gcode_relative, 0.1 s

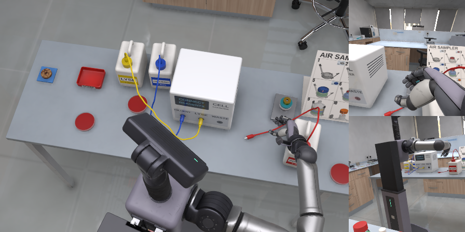R 476 -232 1060, 8 72 -69, 100 -7 4, 30, tips 12 18 104, 18 61 105, 3 61 106, -10 61 102. Base. Camera -214 -244 2538, 36 22 -91, 41 -91 -6

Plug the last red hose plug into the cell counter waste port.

G91 G1 X2.2 Y5.7 Z-7.4 A-3.2 B-0.7 C2.6 S29.8
